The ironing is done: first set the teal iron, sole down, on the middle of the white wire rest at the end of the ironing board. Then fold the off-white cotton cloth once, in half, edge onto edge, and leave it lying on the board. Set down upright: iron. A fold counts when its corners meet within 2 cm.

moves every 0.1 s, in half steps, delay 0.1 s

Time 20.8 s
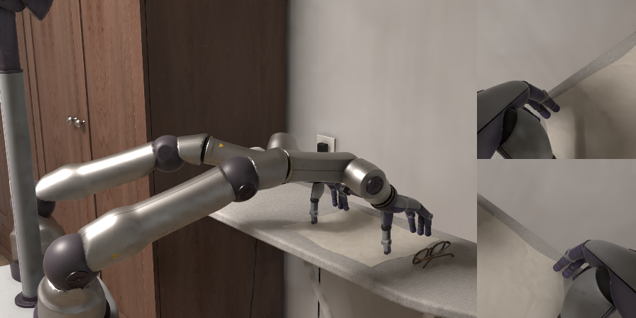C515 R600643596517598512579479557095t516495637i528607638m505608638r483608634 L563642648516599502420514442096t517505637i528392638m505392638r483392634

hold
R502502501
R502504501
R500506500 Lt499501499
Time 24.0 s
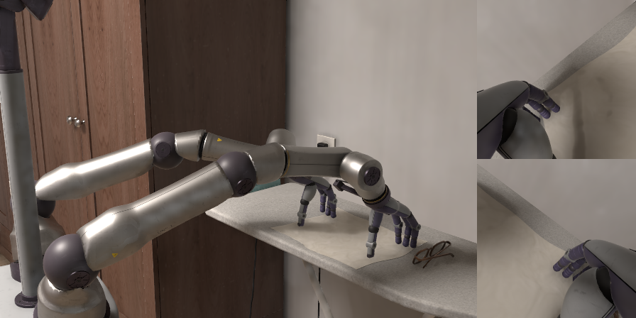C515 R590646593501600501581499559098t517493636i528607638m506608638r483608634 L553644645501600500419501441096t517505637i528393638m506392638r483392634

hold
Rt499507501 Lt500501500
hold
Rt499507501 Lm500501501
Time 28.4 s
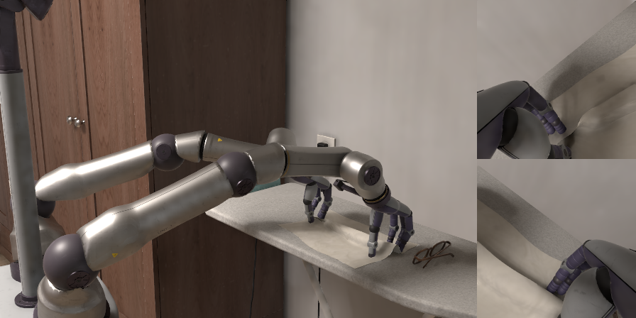C515 R590646593501600501581499559052t517498638i523561637m506572638r487564634 L554644644500600500419500441020t516468638i523436639m506425638r488444634

Ri500498499 Lt501486496i499511497m500505499
Ri500499499r500499500 Lr500499500
Rt500509501 Lt501491497i499509497r500501500
hold
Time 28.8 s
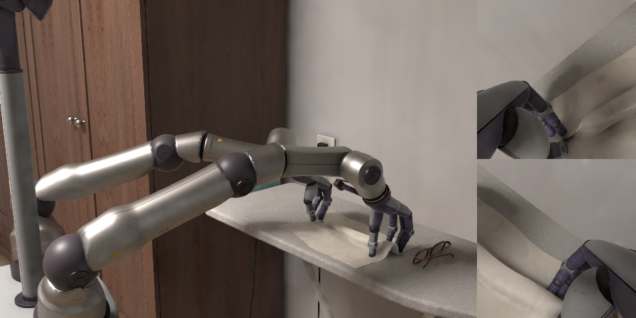C515 R590646593500600500581500559048t517500638i523559636m505570637r487563634 L554644645501600500419501441009t516460636i523439639m506430637r487439634

hold
hold
hold
hold
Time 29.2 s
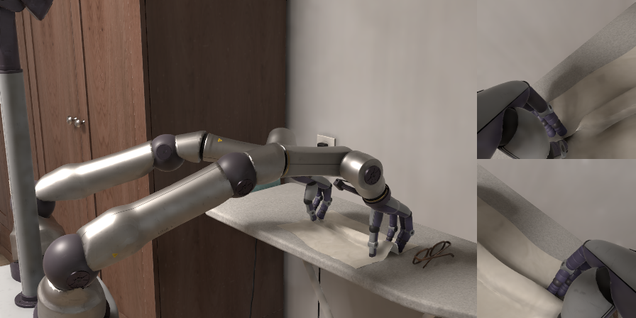C515 R590646593500600500581500559047t517500638i523559636m506570637r487563634 L554644645501600500419501441009t516460635i523439639m506430637r487440634

hold
hold
hold
hold
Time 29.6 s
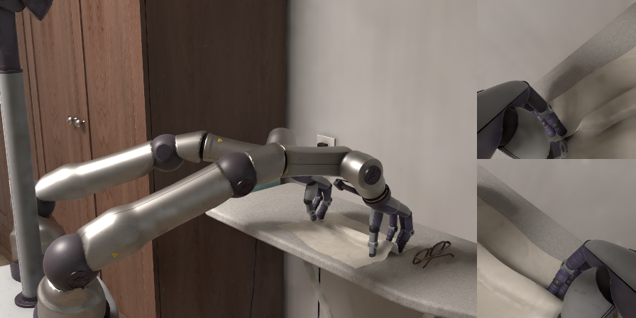C515 R590646593500600500581500559047t517501638i523559636m505570637r487563634 L554644645501600500419501441008t516460635i523439639m506430637r487440634

hold
hold
hold
hold
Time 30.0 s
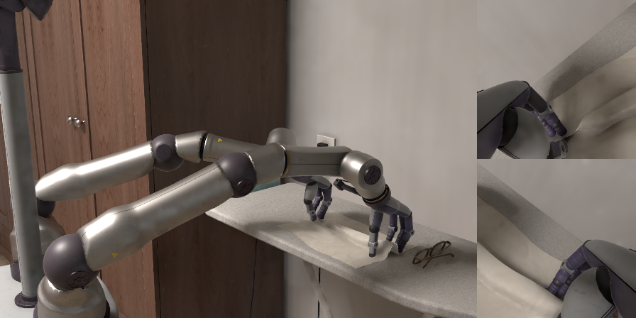C515 R590646593500600500581500559047t517501638i523559636m506570637r487563634 L554644645501600500419501441008t516460635i523439639m506430637r487440634

hold
hold
hold
hold
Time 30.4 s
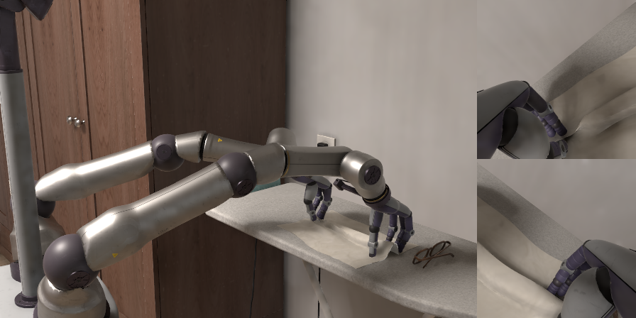C515 R590646593500600500581500559047t517501638i523559636m506570637r487563634 L554644645501600500419501441008t516460635i523439639m506430637r487440634

hold
hold
hold
hold
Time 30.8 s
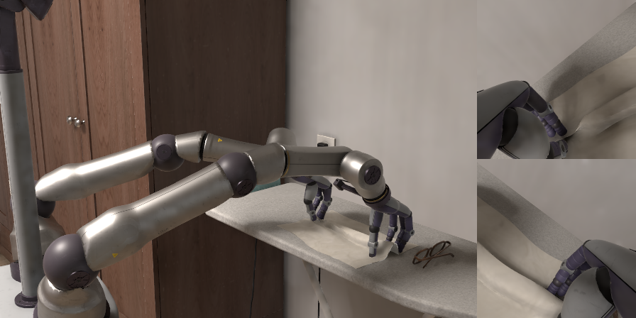C515 R590646593500600500581500559047t517501638i523559636m506570637r487563634 L554644645501600500419501441008t516460635i523439639m505430637r487440634

hold
hold
hold
Rt500510501i500499500m500498500 L498508499t502491498i499511497m500501500
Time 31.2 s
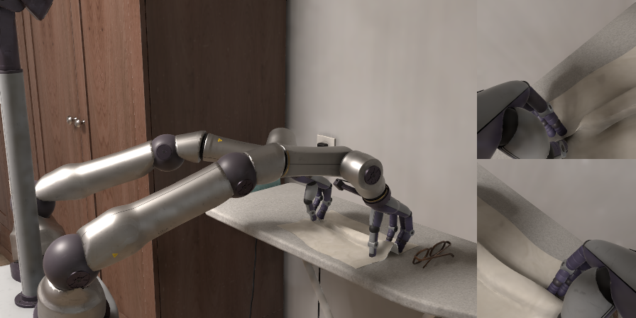C515 R590646593500600500581500559047t517501638i523559636m505570637r487563634 L554644645501600500419501441008t516460635i523439639m506430637r487440634

R504506502 Li499511496
R504504502 L498508499t502490497r500501500
L499506497t502490497i499512496m500502500
Rt500508500m500500499 Lr500501500
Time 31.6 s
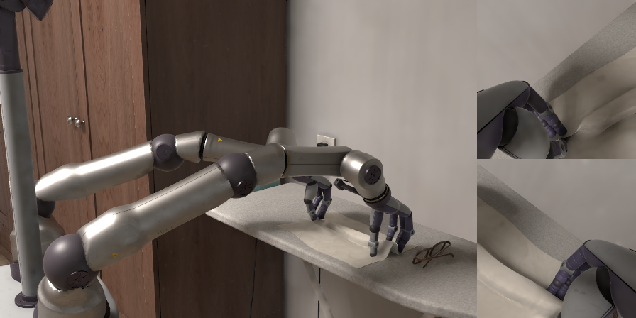C515 R590646593500600500581500559043t517503638i523558636m505568637r487563634 L554643645501600500419501441006t515458635i523439639m506431637r487440634

Rt500508500i500499500
L498508499i499513496r500501500
R502504501t500508500i500498500m500499500r500499500 Lt502490497
Lm500501499r500501500
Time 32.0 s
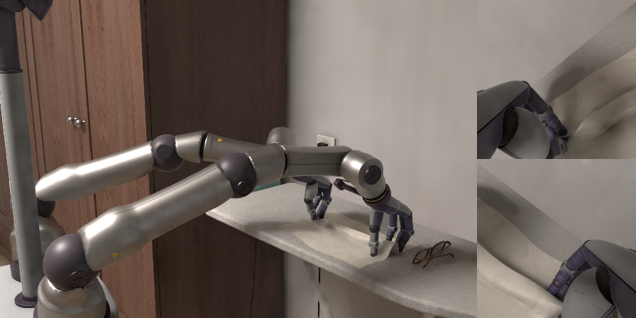C515 R590646593500600500581500559041t516505638i523557636m506568636r487563634 L554643645501600500419501441005t515458636i523440639m505432637r488441634

Rt501508500i500498499m500498500r500498500 Li499513495r500501500
Rt501509499i500497499m500497500r500497500 Lm500501500
Rt501509500i500497500m500496500r500496500 Lr500501500
Rt501515498i499491499m500490499r501492500
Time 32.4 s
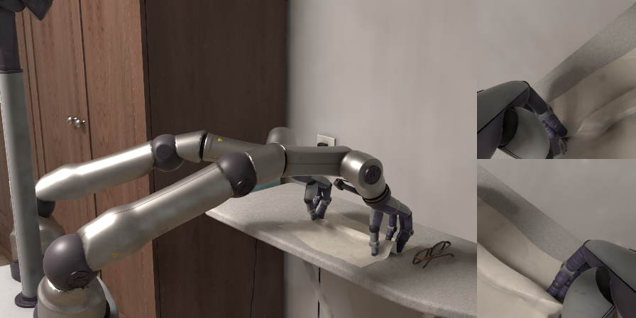C515 R590646593500600500581500559033t517510637i523553635m505565636r487559634 L554643645501600500419501441005t515458636i523440639m505434636r488442634

Rt501517498i499490498m500489499 Lt503488496i499514495m500501500
Rt501517498m500490500 Lt503487496i499515495
Rt500513498m500492500
Rt500511499m500493500 L498506499r500501500
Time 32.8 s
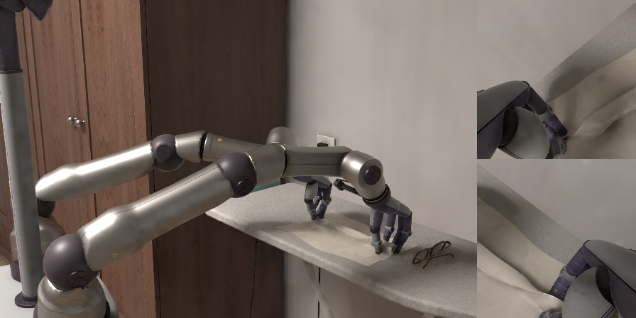C515 R590646593500600500581500559008t517524636i522544633m506553636r488553634 L554643645501600500419501441003t515457636i523440640m506434636r488442634

Rt500509499 Lt503487496m500501500
Rt500510499 Li499516495
Rt500511498 Lr500501500
Lt503487496m500501500r500502500
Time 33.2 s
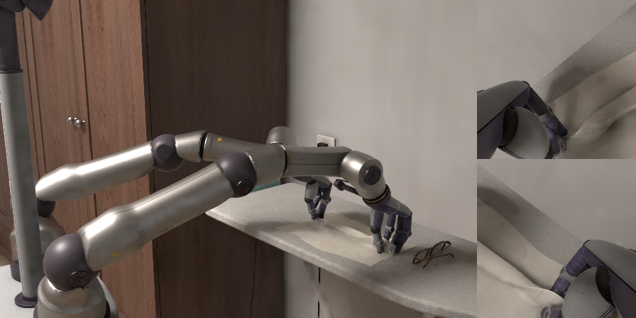C515 R590646593500600501581499559002t517529636i522545634m505549636r488553634 L554643645501600500419501441002t515456636i523440639m506435636r488443634

hold
hold
Rt501512497i500496499m500498499 Lt503484494i499518493m500502499
R502500501t501516496i499494498m500496498 L498506499t504480492i498520492m500503498
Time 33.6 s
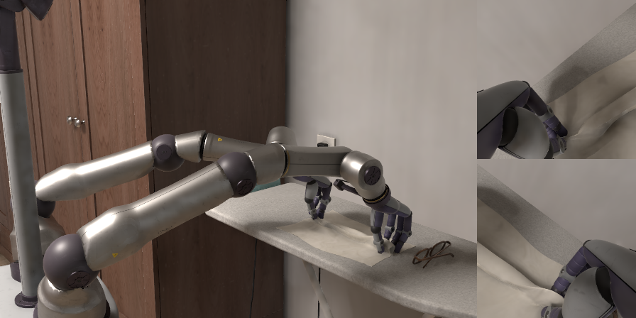C515 R590646593501600501581499559001t517529636i522546634m505549636r488553634 L554643645501600500419501441001t515456636i523440639m506435637r488444634

R503490503503500499500t501517495i499493497 L499498497503498499500m500504498
R507480505504498495500t501517495 L499486497503500497500i498521492m500503499
R507472505505500493500t501517495 L498478499504500495500
R505472504504500495500 L498476499502500494500
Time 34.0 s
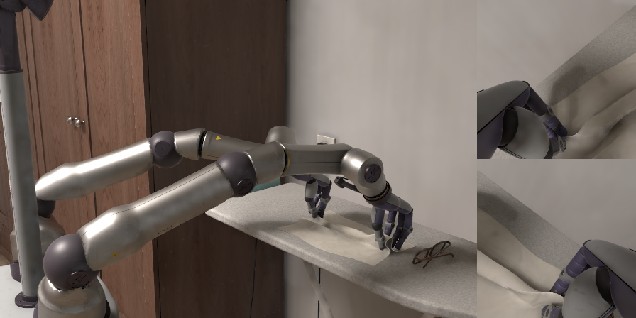C515 R592642594503600503581496559000t517530636i522546635m506547636r488553634 L554640645503600503419504441000t515455635i523441639m505438635r488444634

R504482502502500496500 L499486497502500496500t504480492
Rt501517495 L500494500
hold
hold
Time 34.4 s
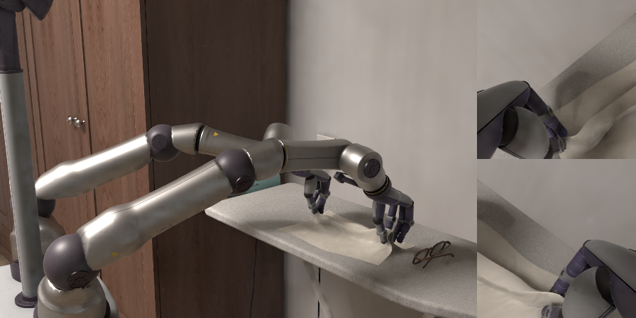C515 R592640594505600504581494559000t517530636i522546635m505547636r488553634 L554638644504600503419506441000t515455635i523441639m505438635r488444634

R498510499498500504500 L500486500502500496500
R498520499496500505500 L500474500504500495500
R498524499495500507500 L498470499504500495500
R497520497495500507500t501516496m500498498 L499474497504500495500
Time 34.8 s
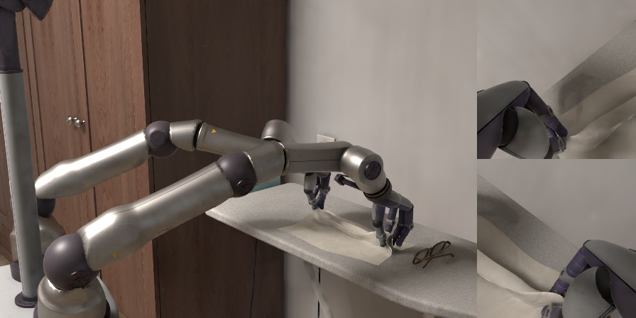C515 R592643594502600501581498559000t517530636i522546635m505547636r488553634 L554634644507600506420509441000t515455635i523441639m506438635r488444634

R498512499t501512497i500502500m500505500r500505500 L500482500
Rt500505500i501514504m500517502r499510500
Rt500499501i502523503m500521503r498523502
Rt500495502i502523501m500514501r499517501
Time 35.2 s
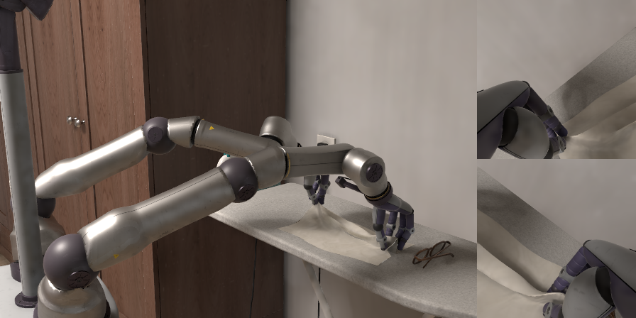C515 R591645594500600500581500559010t517534636i523559639m505563638r487565635 L554632644509599507420511441000t515455635i523441639m506438635r488444634

Ri501514499m500511500r499509499
hold
hold
hold
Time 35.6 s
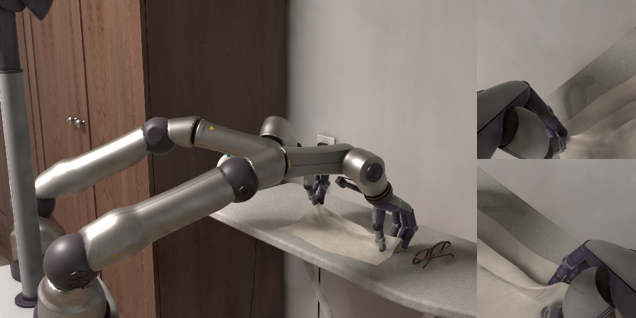C515 R591645594500600500581500559028t517529637i524573638m505574638r486574634 L554632645509599507420511441000t515455635i523441639m505438635r488444634

hold
hold
hold
R500502500
